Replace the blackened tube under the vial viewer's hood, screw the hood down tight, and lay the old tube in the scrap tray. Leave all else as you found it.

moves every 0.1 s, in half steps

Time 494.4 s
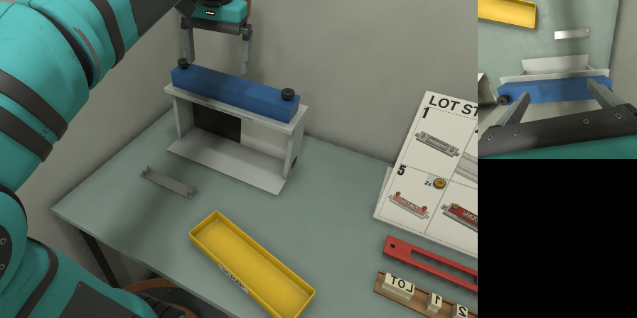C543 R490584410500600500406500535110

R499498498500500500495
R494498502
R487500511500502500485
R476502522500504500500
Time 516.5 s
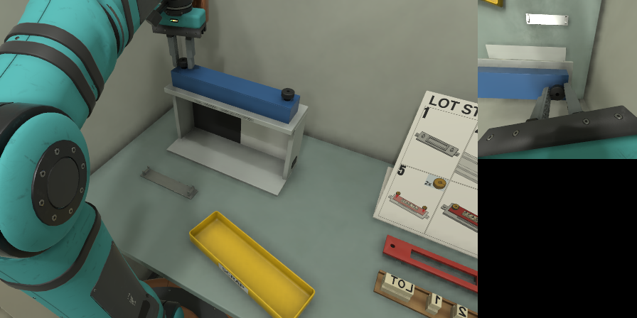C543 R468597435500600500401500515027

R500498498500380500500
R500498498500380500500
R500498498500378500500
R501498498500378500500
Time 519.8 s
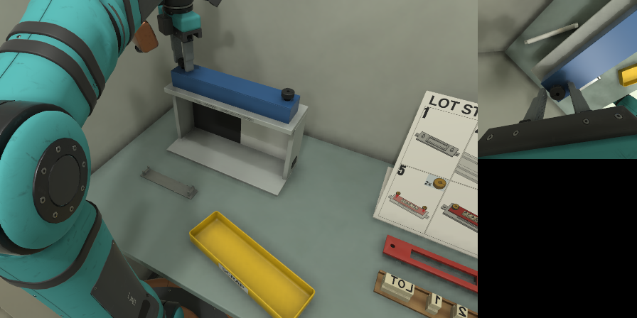C543 R468596435499600500552500414042

R499498497500620500500
R499498497502620501500
R500498498502620500500
R500498498502620500500
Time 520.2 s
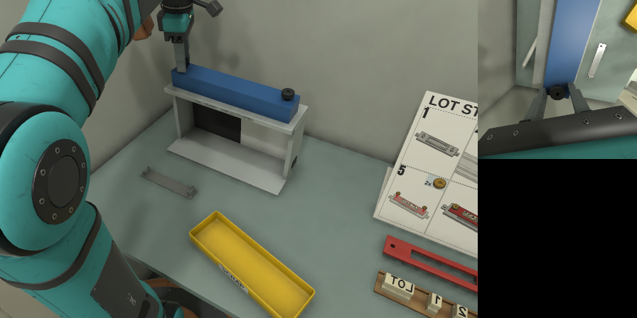C543 R468597435499600500485500401042

R500498498500620500500
R499498498500620500500
R499496498500618500500
R499496498502618499500
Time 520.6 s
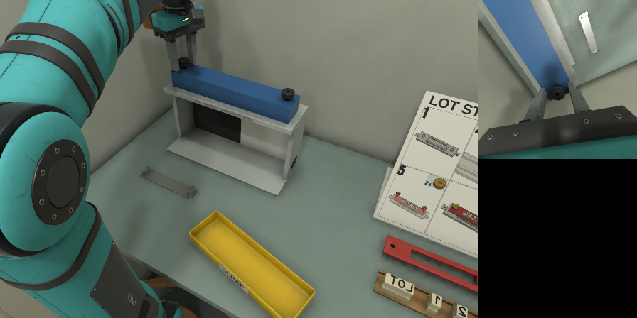C543 R468596435500600500426500433042

R500498497501620499500
R499498497500620500500
R501498498500620500500
R500498498500620500500
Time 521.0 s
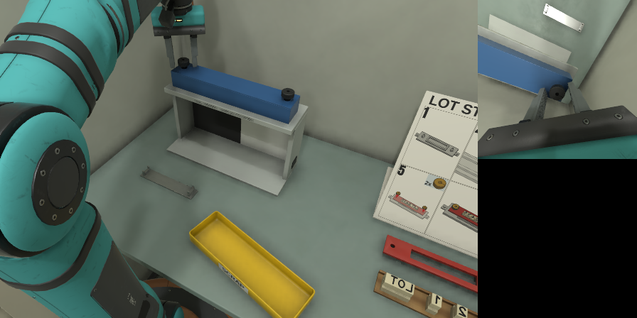C543 R468596435500600500400500496042

R500498498500620500500
R499498496500616500500
R499498498500584500500
R499498498500548500500
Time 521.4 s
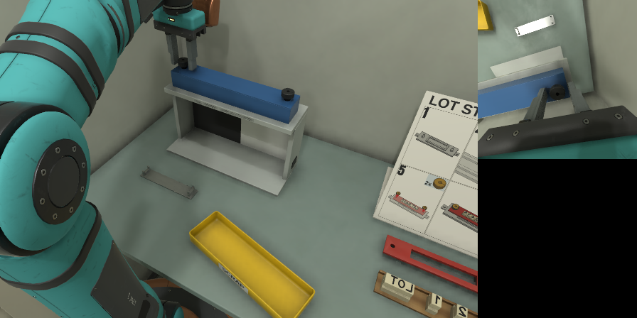C543 R468596435500600500418500557042

hold
hold
hold
hold
R500498497502500499492
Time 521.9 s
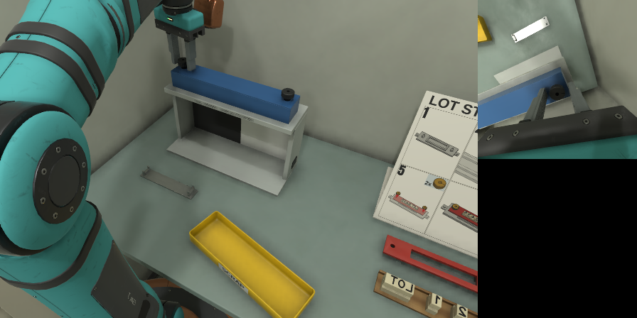C543 R468596435500600500422500563042

hold
R500498497500500500492
hold
R500498497500500500492
